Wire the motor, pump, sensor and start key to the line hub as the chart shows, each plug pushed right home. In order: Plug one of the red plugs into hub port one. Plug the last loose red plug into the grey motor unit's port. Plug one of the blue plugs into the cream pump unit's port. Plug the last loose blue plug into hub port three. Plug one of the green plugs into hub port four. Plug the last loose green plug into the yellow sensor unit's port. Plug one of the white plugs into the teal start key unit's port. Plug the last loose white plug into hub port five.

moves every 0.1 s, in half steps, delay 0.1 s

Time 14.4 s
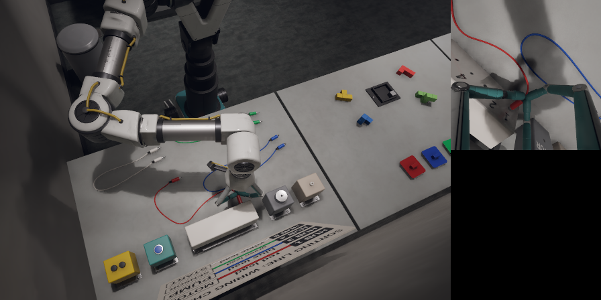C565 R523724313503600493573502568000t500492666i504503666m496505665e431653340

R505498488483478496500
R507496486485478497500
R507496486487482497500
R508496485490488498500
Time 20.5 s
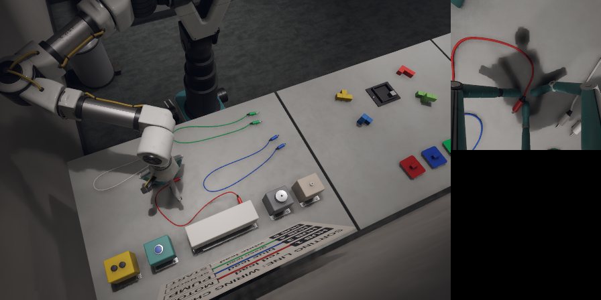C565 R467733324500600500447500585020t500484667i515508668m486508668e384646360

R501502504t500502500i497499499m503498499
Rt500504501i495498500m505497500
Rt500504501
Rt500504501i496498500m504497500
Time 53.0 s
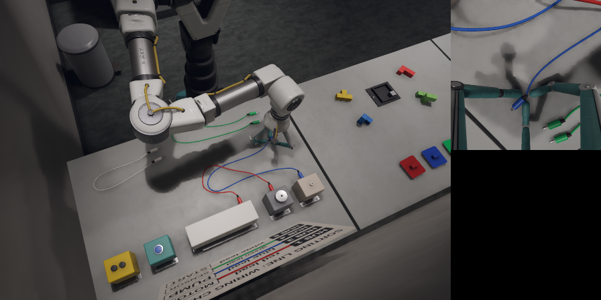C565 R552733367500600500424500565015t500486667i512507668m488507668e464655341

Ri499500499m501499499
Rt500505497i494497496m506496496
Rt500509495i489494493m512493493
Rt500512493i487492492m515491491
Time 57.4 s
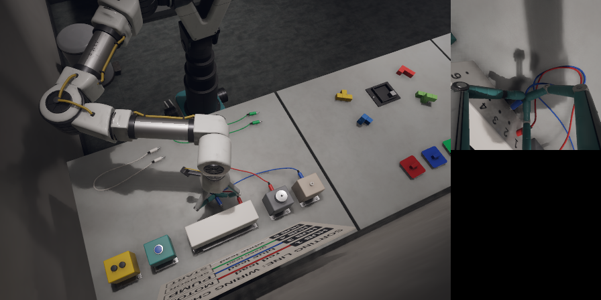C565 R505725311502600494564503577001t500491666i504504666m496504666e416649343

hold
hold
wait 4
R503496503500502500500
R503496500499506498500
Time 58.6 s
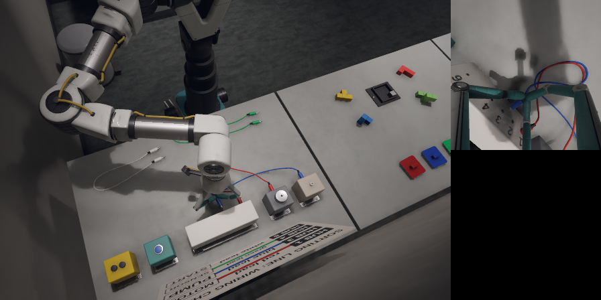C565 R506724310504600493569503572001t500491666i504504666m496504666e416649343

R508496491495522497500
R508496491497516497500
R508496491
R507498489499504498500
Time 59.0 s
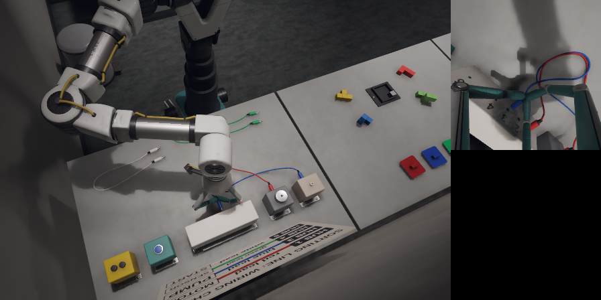C565 R507724308505599490577503564001t500491666i504504666m496504666e416650343

R505498493
hold
hold
R503498497497494500500t500510494i490493493m510492493
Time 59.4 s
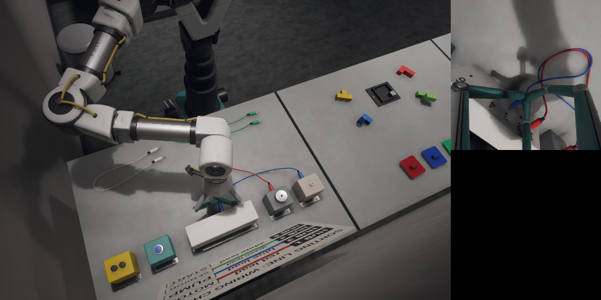C565 R508724307505599490578502563001t500491666i504504666m496504666e417650342

R503496497496488501500t500512493i488492492m511492492
R505496493493480501500m512491492
R506496492491474502500
R507496489490472500500
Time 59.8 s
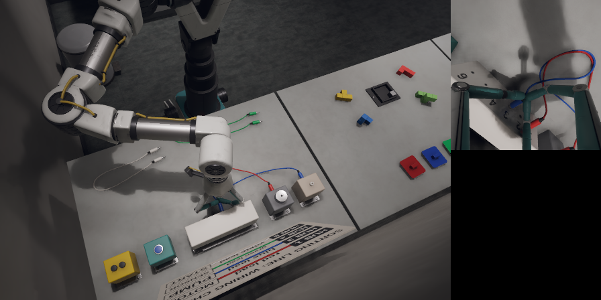C565 R509724306506599488574504568000t500492666i504504666m496505666e417650343

R507498489490474500500
R507496486492478499500
R508496485494484499500
hold
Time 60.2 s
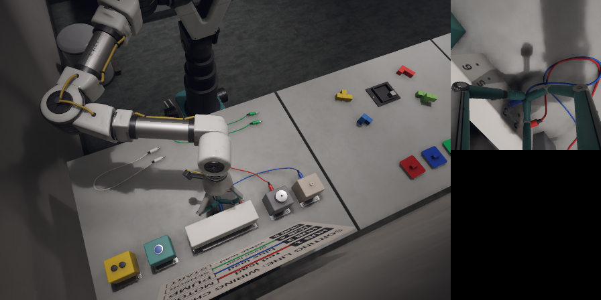C565 R509724305507598484564508576001t500492666i504504666m496505666e416650343

R510496490
hold
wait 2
R506494498
R504494502
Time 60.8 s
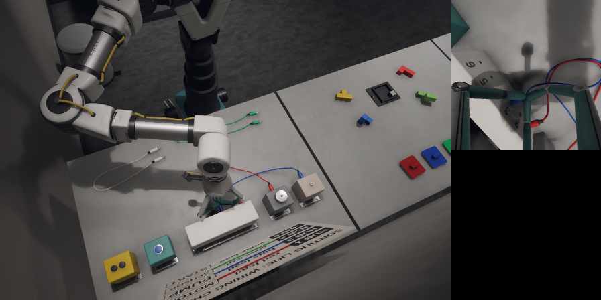C565 R509724304508598483562508578001t500492666i504504666m496505666e416650343

R502494506
R502494509
R500496510
hold
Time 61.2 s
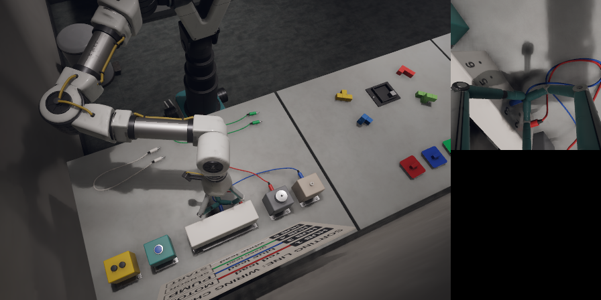C565 R509724304508598483562508578000t500492666i504504666m496504666e415650343

hold
hold
R500496503500500500500
hold
hold
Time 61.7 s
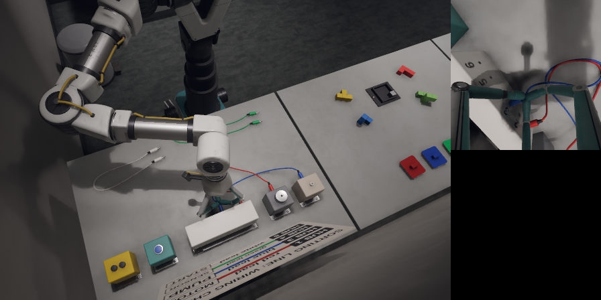C565 R509724305508598483562508578000t500492666i504503666m495504666e415650343

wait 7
Rt500508495i492494494m508494494
Rt500500499i501500499m499499499
Rt500495501i508503501m493503501
Rt500494502i509504502m492503502
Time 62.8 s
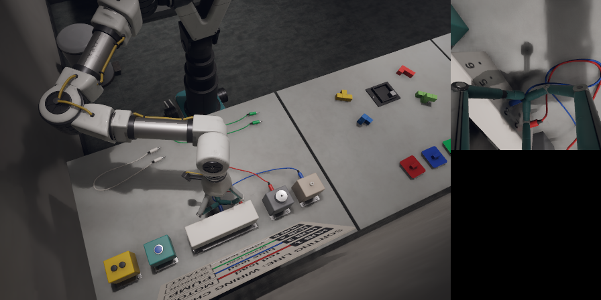C565 R509724305508598483562508578001t500491666i504504666m495504666e415650343

Ri509504503m493503502
R500498500i503502501m497501500
hold
Rt500501500i499499500
hold
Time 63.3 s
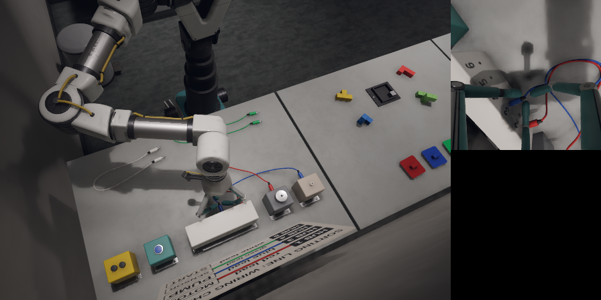C565 R509724305508598483562508578017t500485668i513508668m487507667e415650343

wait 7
R499486508498498501500t500497500i502501500m498501501
R500474518
R495456535501488504500
R495448556502478506500
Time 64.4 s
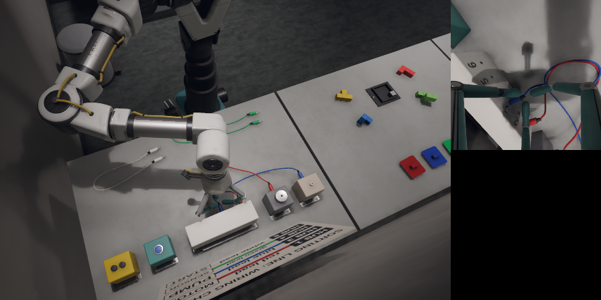C565 R509722306508598483561509578020t500483668i514508668m485508668e414650343

R504456583505466509500
R518472607505458509500
R534490623506452511500
R543500630506450511500
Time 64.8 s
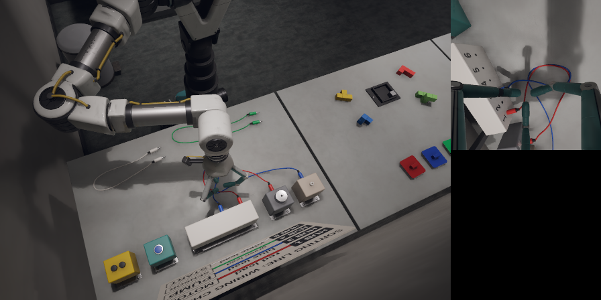C565 R509716318507599486546509588021t500483668i515508668m485508668e414647343

R546506634506450511500e545500486
R546508634506450511500
R547508635508450509500
R547508635508448509500
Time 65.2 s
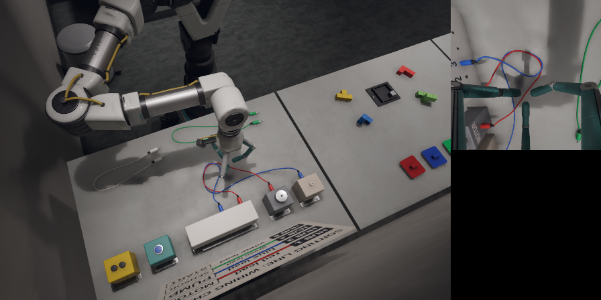C565 R516717339504599490520509598021t500483668i515508668m485508668e421647341

R547510635508448509500
R546512634508450506500
R543520628508450506500
R540530620509452505500
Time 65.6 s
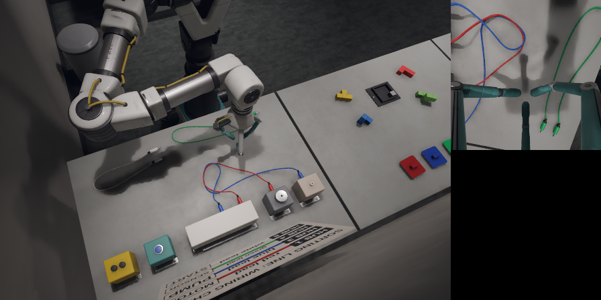C565 R524719360502600495492505600021t500483668i515508668m485508668e433649339

R534536604507458505500
R528538584507466502500
R520530562504474502500
R513524541504482502500
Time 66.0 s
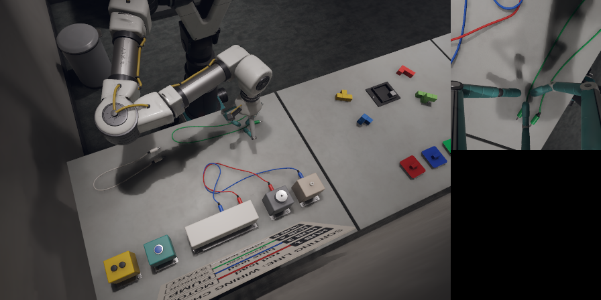C565 R529725376500600499469501595021t500483668i515508668m485508668e445653339

hold
R505506512
hold
hold
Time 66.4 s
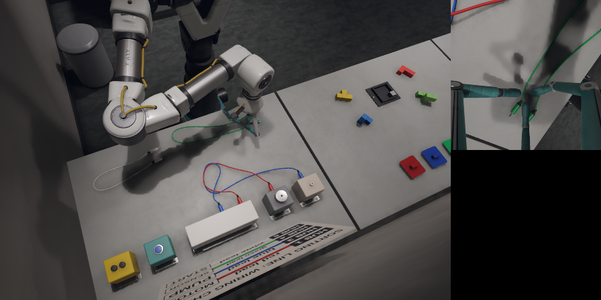C565 R530728380499600500464499593021t500483668i515508668m485508668e449656339

hold
R504500505499498498500
R509502508499494498500
R519506513500488500500
R527512517500482500500
R531518519500480500500
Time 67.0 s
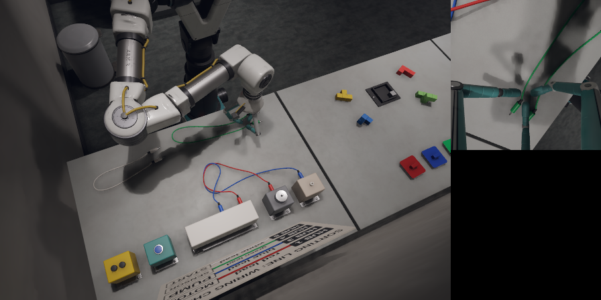C565 R531728381500600500461500592021t500483668i515508668m485508668e450656339

R531524519499480498500
R523524512499486498500
R515520508
R507514505
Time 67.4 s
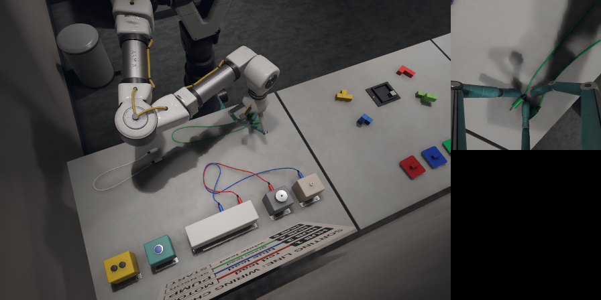C565 R536731383500600500452500588021t500483668i515508668m485508668e455658340

R503506503500498500500
hold
Rt500502501i497499500m503499500
Rt500504501i495498500m505498500
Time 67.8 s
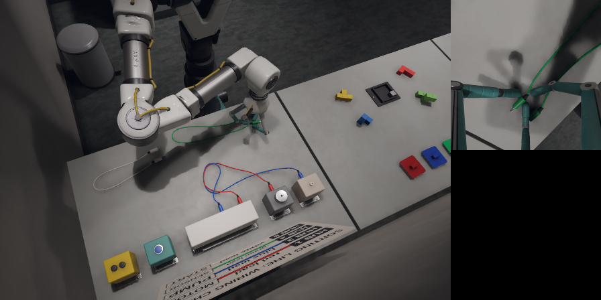C565 R537733383500600500450500587020t500484667i515508668m485508668e456659340

Rt500504501
Rt500501501i496497500m504497500
Rt500502499i496498498m504497498
Rt500507496i491494494m509494494
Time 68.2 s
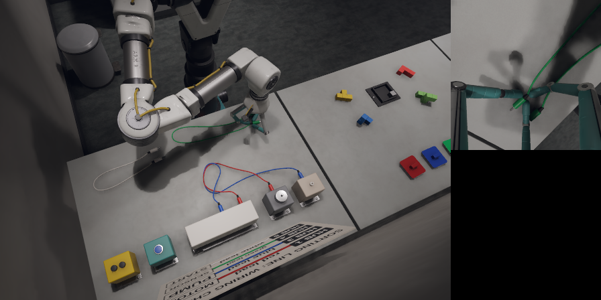C565 R537733383500600500450500587013t500487667i511507668m489507668e456659340

Rt500513492i486492490m514492490
R498502504t500513493i486491491m514491491
Rt500509496i492494496m509493495
Rt500507497i494495497m506495497
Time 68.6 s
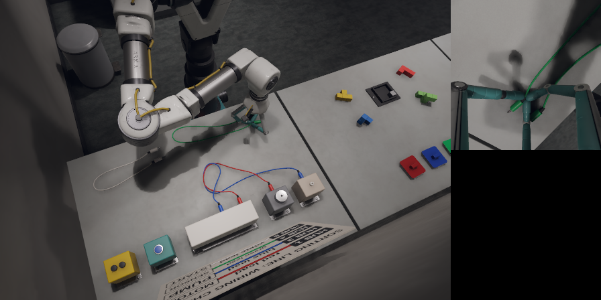C565 R537733383500600500450500587002t500491664i505504664m495505664e456659340

hold
Rt500509496i492494496m508494495
Rt500508497i493495497m507495496
Rt500509496i492494496m508494495
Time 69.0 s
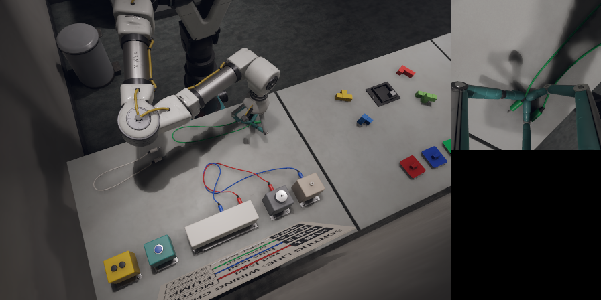C565 R536733384500600500450500587002t500491665i505504665m495505665e456659340

Rt500510495i490493494m510493494
R500498503t500512494i489492493m511492493
R500490503
R499478498500502500500
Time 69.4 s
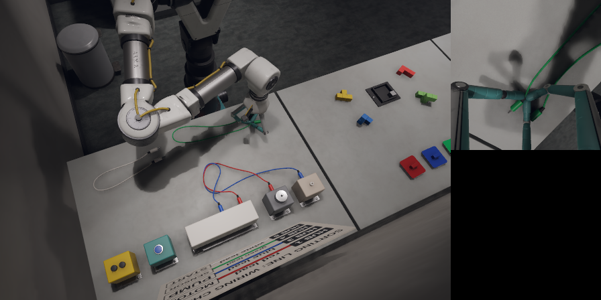C565 R536733384500600500450500587001t500491666i505504665m496505665e456659340

R493458485499510498500t500508496i493494496m507494496
R482444468500518497500
R468436449500530497500
R458438431501538494500
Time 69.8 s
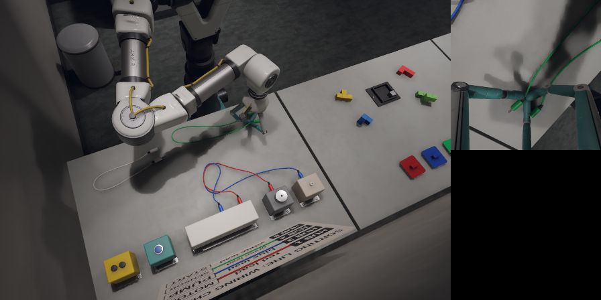C565 R535727381501600500455500590002t500491666i505504665m496505666e454656339

R450450417501544494500
R445464408502548493500e389472501
R441478401502548493500
R440488396503548495500
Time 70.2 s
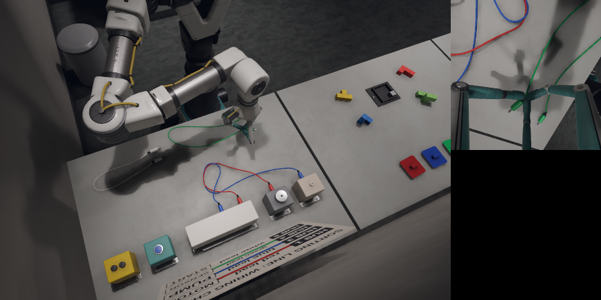C565 R527720367505600500478501598002t500491666i505504665m496505666e439651338

R439494395503548495500
R438498393503548495500
R438498393502548493500
R439498392502548493500
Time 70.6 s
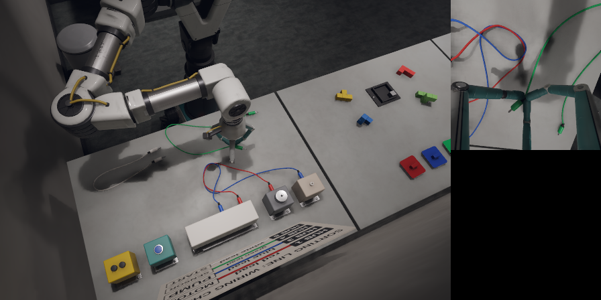C565 R518719350508600501504499600002t500491666i505504665m496505666e422649341

R438498393503548495500
R438498393503548495500
R438500393503548495500
R439502395505548493500e445490525
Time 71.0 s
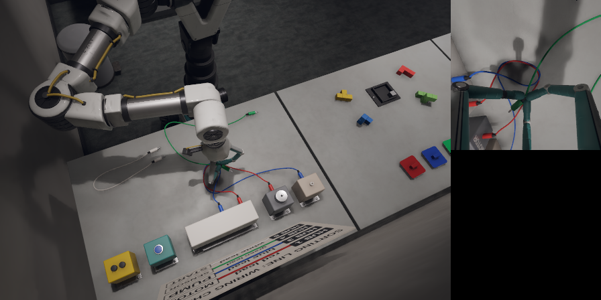C565 R508719333512599501530496595002t500491666i505504665m496505666e410649345

R444504398505546493500e457490520
R455508405505544493500
R473516421503538495500
R487524438505532496500
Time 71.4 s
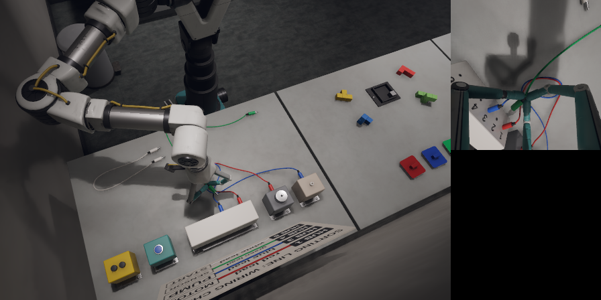C565 R500720317515599501552491585002t500491666i505504665m496505666e402647348

R501522457503524497500
R504518473502516499500
R504510486
hold
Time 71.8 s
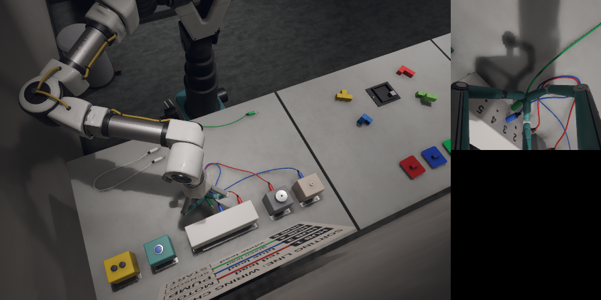C565 R499724310517599501563489577002t500491666i505504665m496505666e403649348

hold
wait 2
R501498502500504500500
R503498500502508499500
R503496497502516499500
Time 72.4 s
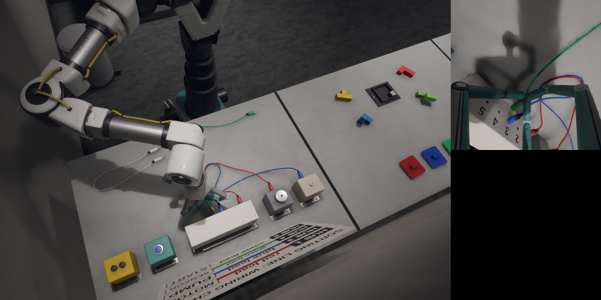C565 R499725309517599500564489576002t500491666i505504665m496505666e404649348

R505496493504522499500
R505496491504526499500
R505496491504526499500
R507496489503522500500
